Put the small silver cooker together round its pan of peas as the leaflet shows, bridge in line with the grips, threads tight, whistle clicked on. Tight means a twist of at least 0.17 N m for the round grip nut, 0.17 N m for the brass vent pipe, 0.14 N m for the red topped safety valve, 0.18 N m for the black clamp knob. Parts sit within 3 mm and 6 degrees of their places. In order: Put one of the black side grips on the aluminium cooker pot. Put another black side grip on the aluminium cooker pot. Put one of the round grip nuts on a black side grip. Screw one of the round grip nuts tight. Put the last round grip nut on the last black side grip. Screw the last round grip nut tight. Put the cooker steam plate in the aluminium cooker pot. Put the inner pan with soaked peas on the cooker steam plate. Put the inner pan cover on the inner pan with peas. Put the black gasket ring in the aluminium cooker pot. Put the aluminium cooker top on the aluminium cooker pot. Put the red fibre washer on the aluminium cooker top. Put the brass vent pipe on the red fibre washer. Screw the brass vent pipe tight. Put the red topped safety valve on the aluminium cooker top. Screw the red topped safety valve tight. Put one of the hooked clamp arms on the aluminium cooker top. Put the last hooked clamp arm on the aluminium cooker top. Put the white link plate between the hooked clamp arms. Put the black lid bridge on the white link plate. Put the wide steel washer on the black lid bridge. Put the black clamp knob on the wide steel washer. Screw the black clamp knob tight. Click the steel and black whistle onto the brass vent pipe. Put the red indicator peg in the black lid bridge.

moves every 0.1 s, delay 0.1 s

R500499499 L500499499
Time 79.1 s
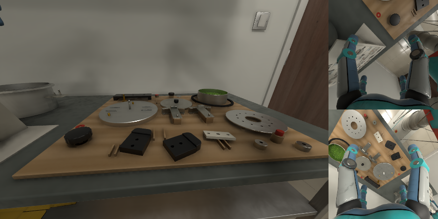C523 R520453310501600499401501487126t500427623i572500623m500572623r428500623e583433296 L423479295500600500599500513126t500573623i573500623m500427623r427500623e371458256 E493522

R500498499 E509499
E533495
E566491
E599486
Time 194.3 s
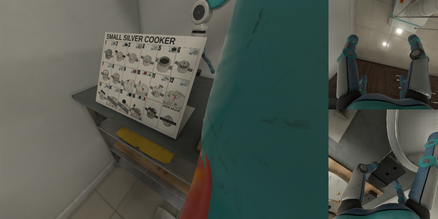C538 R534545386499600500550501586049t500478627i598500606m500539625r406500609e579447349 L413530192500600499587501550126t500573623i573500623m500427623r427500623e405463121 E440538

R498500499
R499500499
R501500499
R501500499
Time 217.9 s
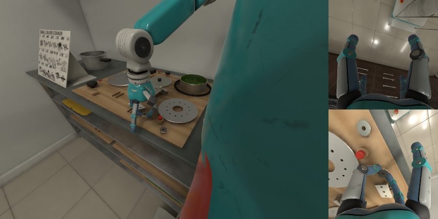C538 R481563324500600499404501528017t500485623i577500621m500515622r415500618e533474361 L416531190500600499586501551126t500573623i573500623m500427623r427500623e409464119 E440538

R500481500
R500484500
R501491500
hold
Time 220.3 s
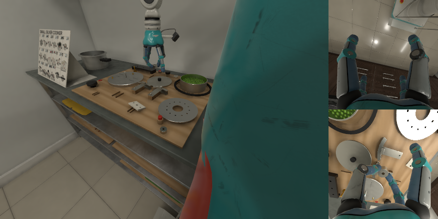C538 R488536377501600500415501447017t500485623i575500622m500515622r415500618e554455360 L416531190500600499586501551126t500573623i573500623m500427623r427500623e409464119 E440538

R501496536501482500500
R502495533501483500500
R502493533500483500500
R503493533500482500500
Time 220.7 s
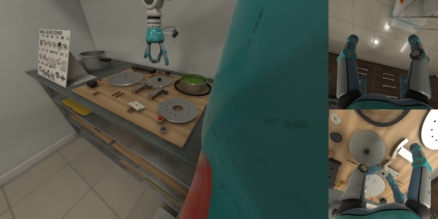C538 R488534393501600500432501427017t500485623i575500622m500515622r415500618e550458361 L416531190500600499586501551126t500573623i573500623m500427623r427500623e409464119 E440538

R504494532501483500500
R503495526501486501500
R501495520500490500500
R501496511500495500500
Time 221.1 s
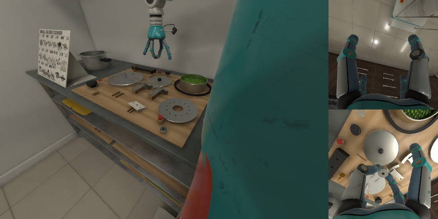C538 R489533405501600500450500413017t500485623i575500622m500515622r415500618e545461362 L416531190500600499586501551126t500573623i573500623m500427623r427500623e409464119 E440538

hold
hold
hold
B501500500
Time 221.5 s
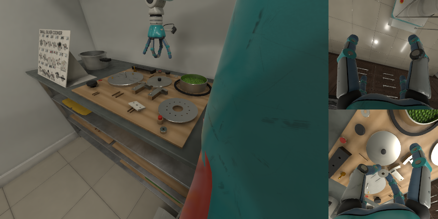C538 R489532407501600500452500412017t500485623i575500622m500515622r415500618e543462362 L416531190500600499586501551126t500573623i573500623m500427623r427500623e409464119 E440538

B505500500
R500498500 B511500500
B517500500
B523500499
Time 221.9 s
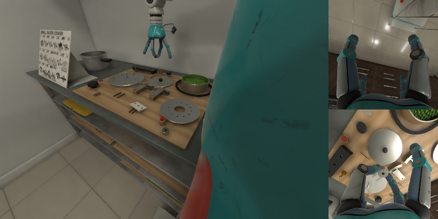C539 R489535409501600500452500412017t500485623i575500622m500515622r415500618e544464363 L415533192499600499586501551126t500573623i573500623m500427623r427500623e408466121 E440538

B528500499
L500499500 B534500498
B540500498
B545500497
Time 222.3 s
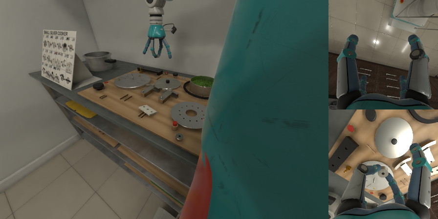C539 R490528409501600500451500413017t500485623i575500622m500515622r415500618e545458362 L413527193499600499586501550126t500573623i573500623m500427623r427500623e407460122 E440538

B549500497
B553499496
B558499495
B561499497
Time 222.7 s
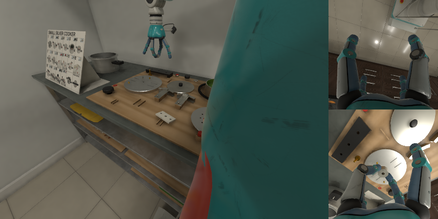C538 R486534408501600500451501413017t500485623i575500622m500515622r415500618e542464361 L409533192499600499587501550126t500573623i573500623m500427623r427500623e404466120 E440538

B564499498
B567499499
B570499499
B571499500
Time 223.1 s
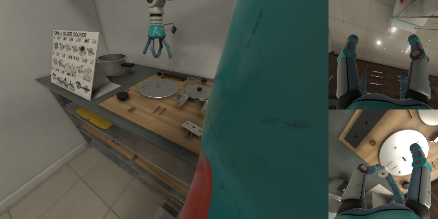C538 R489531410501600500452500413017t500485623i575500622m500515622r415500618e546461362 L413530193499600499586501551126t500573623i573500623m500427623r427500623e409463121 E440538

B572499500
B574499500
B574499500
B573499500
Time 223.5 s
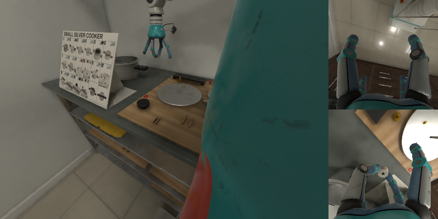C538 R487533406501600500452500412017t500485623i575500622m500515622r415500618e544463358 L412532190500600499586501551126t500573623i573500623m500427623r427500623e408465117 E440538

B572499501
B572499501
B570499501
B568499500
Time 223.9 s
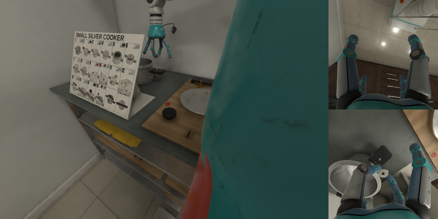C538 R487528410501600500451500413017t500485623i575500622m500515622r415500618e544458362 L410527194499600499587501550126t500573623i573500623m500427623r427500623e405459121 E440538

B565499500
B562499501
B558499502
B554499503
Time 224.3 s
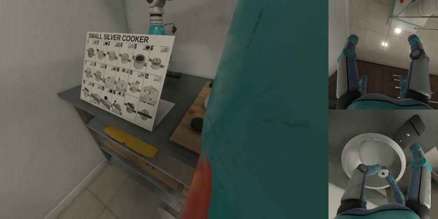C538 R484531411501600500451500413017t500485623i575500622m500515622r415500618e538460365 L408529195500600499587501550126t500573623i573500623m500427623r427500623e400462124 E440538

B551500503
B546500504
B541500503
B536500503
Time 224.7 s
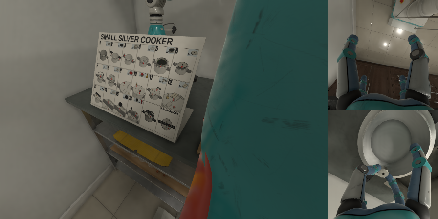C537 R489531409501600500451500413017t500485623i575500622m500515622r415500618e545460362 L413529193500600499587501550126t500573623i573500623m500427623r427500623e407462122 E440538

B530500504
B524500504
B519500504
B513500504
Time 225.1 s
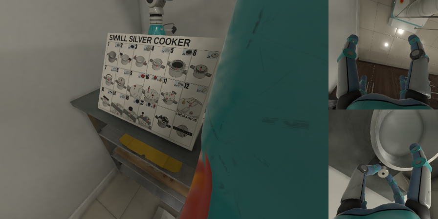C538 R487535406501600500452500412017t500485623i575500622m500515622r415500618e542464360 L413533189500600499586501551126t500573623i573500623m500427623r427500623e406466118 E440538

B507500504
hold
hold
hold
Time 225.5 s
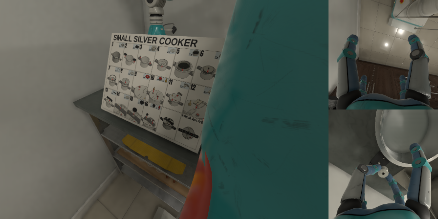C538 R490533408501600500452500412017t500485623i575500622m500515622r415500618e543462362 L414531191500600499586501551126t500573623i573500623m500427623r427500623e407464120 E440538

hold
hold
hold
hold
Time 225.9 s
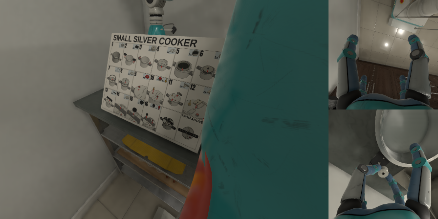C538 R489533408501600500452500413017t500485623i575500622m500515622r415500618e543462362 L414532191500600499586501551126t500573623i573500623m500427623r427500623e407464120 E440538

R499501500
R496505502 L500499500
R494508503500499500500
R492510503
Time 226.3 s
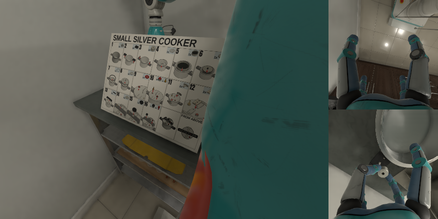C538 R487536408501600500451500413017t500485623i575500622m500515622r415500618e540465361 L412533191500600499586501550126t500573623i573500623m500427623r427500623e404466120 E440538

R492512503
R493514503
R496515502501499500500
R498514501
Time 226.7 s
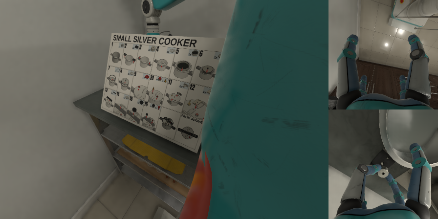C538 R483544409501600500452501412017t500485623i575500622m500515622r415500618e534470361 L412533191500600499586501550126t500573623i573500623m500427623r427500623e404466120 E440538

R500511500
R500506500
R500502500
hold
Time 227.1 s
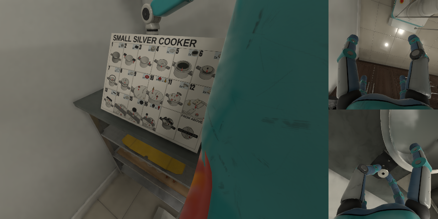C538 R483547409501600501453501412017t500485623i575500622m500515622r415500618e533473361 L412533191500600499586501550126t500573623i573500623m500427623r427500623e404466120 E440538

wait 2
R501499499
R500500499
R500501500
R501501500
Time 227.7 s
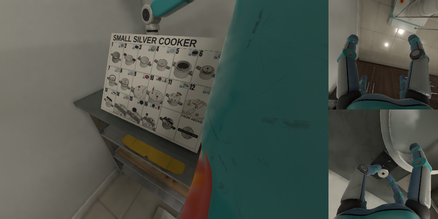C538 R483548409501600501453501412017t500485623i575500622m500515622r415500618e533473361 L412533191500600499586501550126t500573623i573500623m500427623r427500623e404466120 E440538

R501500500
R501500500
R500501500
R500501500
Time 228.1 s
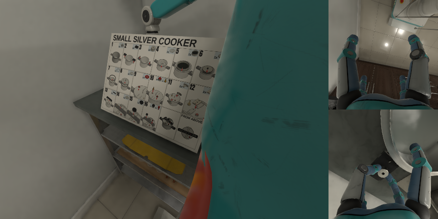C538 R483549409501600501453501412017t500485623i575500622m500515622r415500618e533474361 L412533191500600499586501550126t500573623i573500623m500427623r427500623e404466120 E440538

R500500500
R501500500
R501501500
R501499500
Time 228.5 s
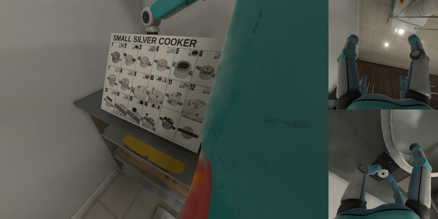C538 R483550409501600501453501412017t500485623i575500622m500515622r415500618e532474361 L412533191500600499586501550126t500573623i573500623m500427623r427500623e404466120 E440538

hold
hold
hold
hold
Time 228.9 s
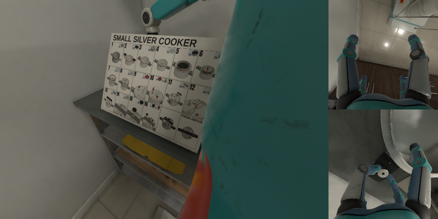C538 R484549410501600501453501412017t500485623i575500622m500515622r415500618e534473362 L414532191500600499586501551126t500573623i573500623m500427623r427500623e406464121 E440538

hold
hold
R500498500
R500499500
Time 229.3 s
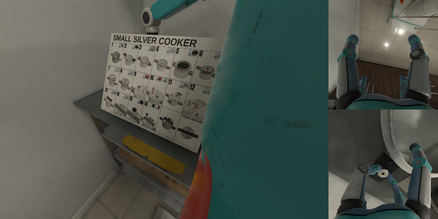C538 R483550409501600501453501412017t500485623i575500622m500515622r415500618e532475361 L412533191500600499586501550126t500573623i573500623m500427623r427500623e404466120 E440538

R500500499
R501500499
Rt500515491m500479488
hold
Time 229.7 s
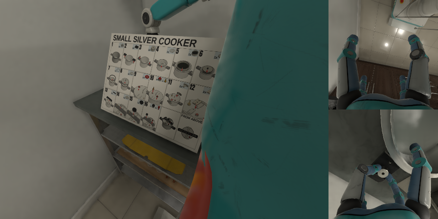C538 R483551409501600501453501412017t500485623i575500622m500515622r415500618e532475361 L412533191500600499586501550126t500573623i573500623m500427623r427500623e404466120 E440538

R500499500
hold
hold
Rt500512494m500481490
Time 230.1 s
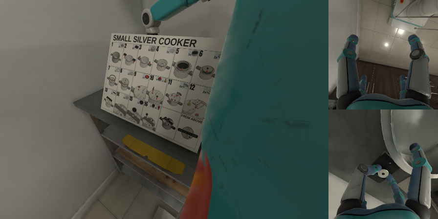C538 R483551409501600501453501412017t500485622i575500622m500515623r415500618e532475361 L412533191500600499586501550126t500573623i573500623m500427623r427500623e404466120 E440538

Rt500510495m500484492
Rt500509496m500485493
Rt500508496m500487493
Rm500488494
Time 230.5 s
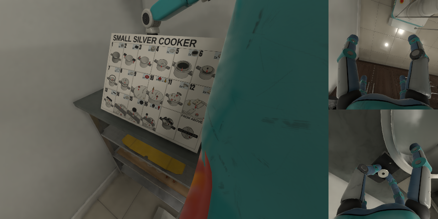C538 R483551409501600501453501412018t500485623i575500622m500515623r415500618e532475361 L412533191500600499586501550126t500573623i573500623m500427623r427500623e404466120 E440538

Rt500508496
Rt500507497m500489495
hold
hold
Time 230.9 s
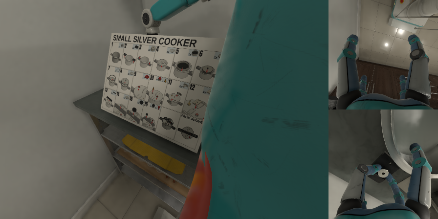C538 R483551409501600501453501412018t500485623i575500622m500516623r415500618e532475361 L412533191500600499586501550126t500573623i573500623m500427623r427500623e404466120 E440538

hold
Rt500507497m500490495
hold
hold
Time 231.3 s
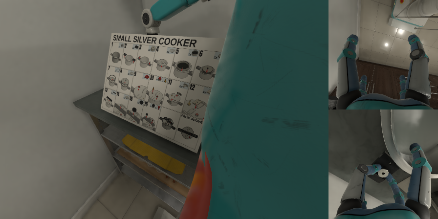C538 R483551409501600501453501412018t500484623i575500622m500516623r415500618e532475361 L412533191500600499586501550126t500573623i573500623m500427623r427500623e404466120 E440538

hold
hold
hold
hold
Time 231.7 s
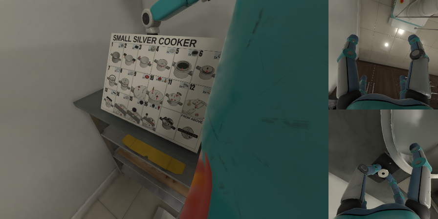C538 R483551409501600501453501412018t500485623i575500622m500516623r415500618e532475361 L412533191500600499586501550126t500573623i573500623m500427623r427500623e404466120 E440538

hold
hold
hold
hold
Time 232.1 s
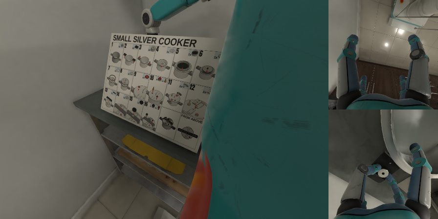C538 R483551409501600501453501412018t500485623i575500622m500516623r415500618e532475361 L412533191500600499586501550126t500573623i573500623m500427623r427500623e404466120 E440538

hold
hold
hold
hold
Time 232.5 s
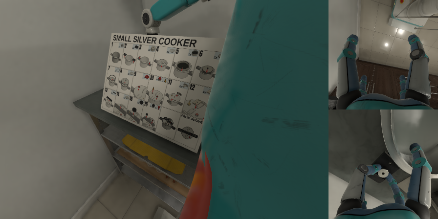C538 R483551409501600501453501412018t500485623i575500622m500516623r415500618e532475361 L412533191500600499586501550126t500573623i573500623m500427623r427500623e404466120 E440538

R501498499500502500500
R501498499500507500500
R501498500500512500500
R501498500500515500500
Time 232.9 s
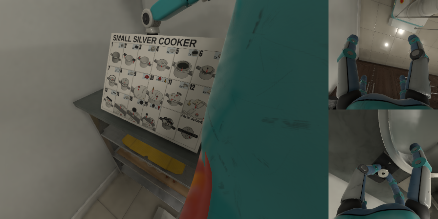C538 R483551409501600501449501414018t500484623i575500622m500516623r415500618e532475361 L412533191500600499586501550126t500573623i573500623m500427623r427500623e404466120 E440538

R501498500500516500500
R501498500500516500500
R500498499500515500500
R500498499500515500500
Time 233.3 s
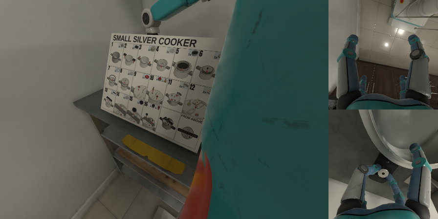C538 R483551409501600500430501428018t500485623i575500622m500516623r415500618e532475361 L412533191500600499586501550126t500573623i573500623m500427623r427500623e404466120 E440538

R501498500500515500500
R501498500500515500500
R500498500500515500500
R500498500500515500500
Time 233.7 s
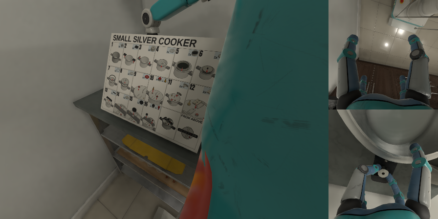C538 R483551409501600500416501446018t500485623i575500622m500516623r415500618e532475361 L412533191500600499586501550126t500573623i573500623m500427623r427500623e404466120 E440538

R500499499500497500500
Rt500504498
hold
hold
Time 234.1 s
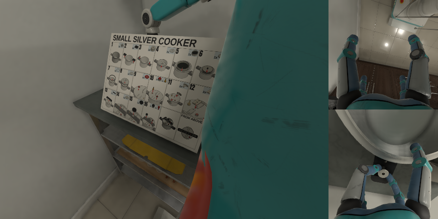C538 R483551410502600500415501448018t500485623i576500621m500517623r415500618e532475361 L412533191500600499586501550126t500573623i573500623m500427623r427500623e404466120 E440538

hold
Rt500504498m500492497
Rt500501499m500498499
Rt500499500m500501500
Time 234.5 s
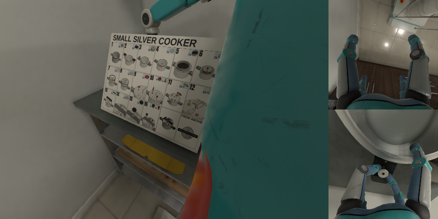C538 R484550410502600500415501448019t500485623i575500622m500516623r415500618e533474362 L414532191500600499586501551126t500573623i573500623m500427623r427500623e406464121 E440538

Rt500498500m500502500
Rt500497500m500503500
Rt500497500
Ri503500499r499500499
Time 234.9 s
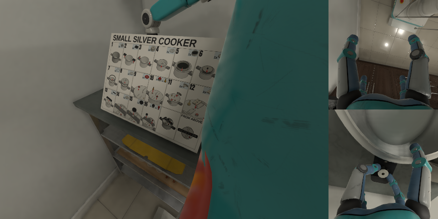C538 R483551409502600500414501448023t500482623i575500622m500519623r415500618e532475361 L412533191500600499586501550126t500573623i573500623m500427623r427500623e404466120 E440538

R500499500t500498500i512500494r494500496
Ri514500492r491500493
Ri513500492
Ri511500492r493500495
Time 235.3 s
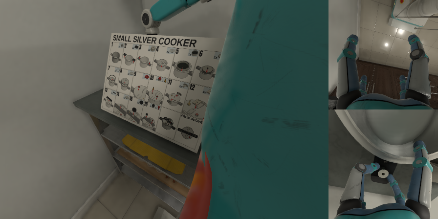C538 R483551410502600500414501448027t500480623i584500618m500520623r411500615e531476361 L412533191500600499586501550126t500573623i573500623m500427623r427500623e404466120 E440538

Ri508500494r495500496
hold
hold
Ri501500499
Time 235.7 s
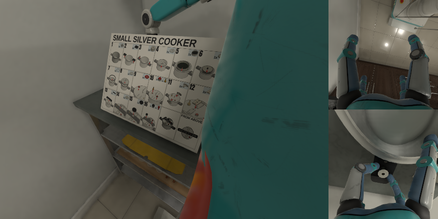C538 R483551410502600500414501448028t500479623i595500610m500520623r405500609e531476361 L412533191500600499586501550126t500573623i573500623m500427623r427500623e404466120 E440538

Ri501500499
hold
hold
R501498499500497500500
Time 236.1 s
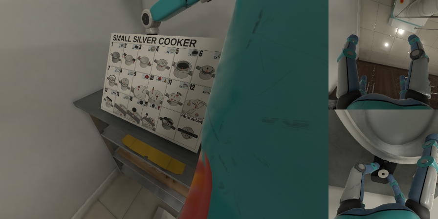C538 R483551410502600500414501448028t500479623i596500609m500520623r404500609e531476361 L412533191500600499586501550126t500573623i573500623m500427623r427500623e404466120 E440538

R501498499500486500500
R501498500500475500500
R500498500500470500500
R500498500500469500500
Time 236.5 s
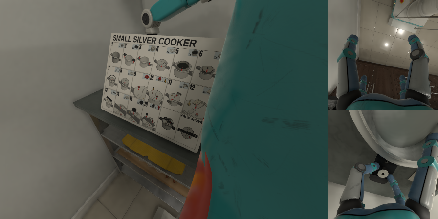C538 R483551409502600500426501433028t500479623i596500609m500520623r404500609e532476361 L412533191500600499586501550126t500573623i573500623m500427623r427500623e404466120 E440538

R500498500500469500500
R500498499500469500500
R500498499500469500500
R501498500500469500500
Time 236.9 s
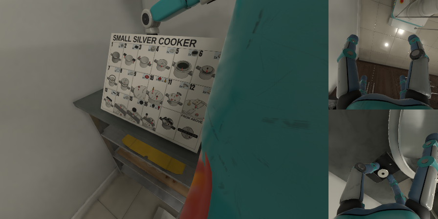C538 R483551409502600501465501406028t500479623i596500609m500520623r404500609e532477361 L412533191500600499586501550126t500573623i573500623m500427623r427500623e404466120 E440538

R501499500500472500500
R501499500500483500500
hold
hold
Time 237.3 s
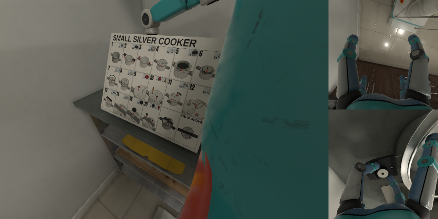C538 R483551409501600501502501400028t500479623i596500609m500520623r404500609e532478361 L412533191500600499586501550126t500573623i573500623m500427623r427500623e404466120 E440538

hold
hold
hold
hold
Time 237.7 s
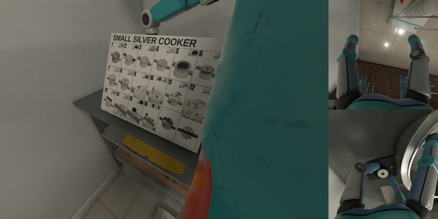C538 R483551409501600501502501400028t500479623i596500609m500520623r404500609e532478361 L412533191500600499586501550126t500573623i573500623m500427623r427500623e404466120 E440538

Rt500505500m500495500
R500498500
Rt500505500m500495500
Rt500505500
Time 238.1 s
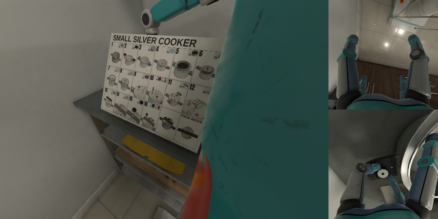C538 R483551409501600501502501400022t500483623i596500609m500518623r404500609e532478361 L412533191500600499586501550126t500573623i573500623m500427623r427500623e404466120 E440538

Rt500503498i499500501m500495497
Rt500506497i496500504m500490495r502500502
R500498499t500506496i495500504m500489494r506500505
Rt500507497i495500504m500489495r507500506
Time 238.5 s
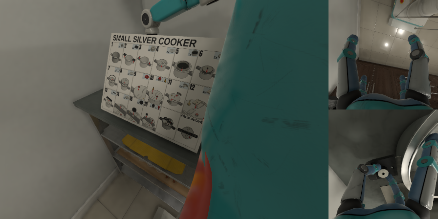C538 R483551409501600501502501400019t500484623i595500609m500516623r404500609e532478361 L412533191500600499586501550126t500573623i573500623m500427623r427500623e404466120 E440538

Ri495500504r506500505
Ri495500504r505500504
Ri494500504r505500503
hold
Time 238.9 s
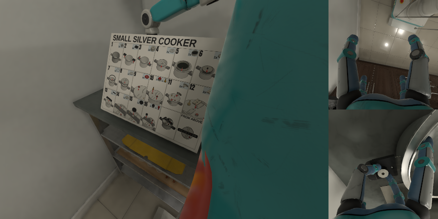C538 R483551409501600501502501400019t500484623i590500614m500516623r411500615e532478361 L412533191500600499586501550126t500573623i573500623m500427623r427500623e404466120 E440538

Ri494500504r502500502
Ri494500504r505500503
hold
hold
hold
